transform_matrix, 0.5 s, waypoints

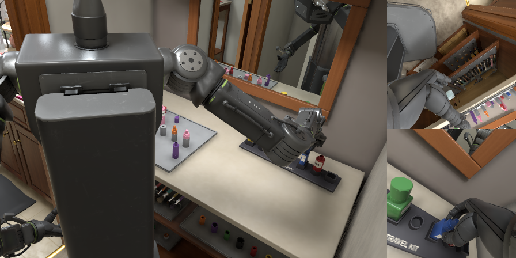R 165 -739 918, -2 2 -100, 43 -90 -2, 26, tips 11 20 104, 20 59 106, 5 58 105, -8 34 48, -18 35 44. L 145 114 815, 64 -73 22, -5 25 97, 81, tips 13 10 103, 18 -89 104, 3 -90 105, -11 -90 102, -24 -88 86. Base. Camera -620 -2 1621, 78 -28 -56, -28 -96 8
right matrix: 0.904 0.427 -0.020 0.165 0.427 -0.904 0.018 -0.739 -0.010 -0.025 -1.000 0.918; gripper: 0.026; thumb: 0.011 0.020 0.104; index: 0.020 0.059 0.106; middle: 0.005 0.058 0.105; ring: -0.008 0.034 0.048; little: -0.018 0.035 0.044
left matrix: 0.764 -0.054 0.643 0.145 0.634 0.249 -0.732 0.114 -0.121 0.967 0.224 0.815; gripper: 0.081; thumb: 0.013 0.010 0.103; index: 0.018 -0.089 0.104; middle: 0.003 -0.090 0.105; ring: -0.011 -0.090 0.102; little: -0.024 -0.088 0.086
base: 0.000 0.000 0.000

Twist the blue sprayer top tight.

right matrix: 0.047 0.999 -0.009 0.166 0.999 -0.047 0.003 -0.742 0.003 -0.010 -1.000 0.920; gripper: 0.030; thumb: 0.012 0.018 0.104; index: 0.020 0.061 0.106; middle: 0.005 0.060 0.105; ring: -0.009 0.034 0.055; little: -0.018 0.033 0.049
left matrix: 0.764 -0.053 0.643 0.145 0.634 0.248 -0.732 0.114 -0.120 0.967 0.223 0.815
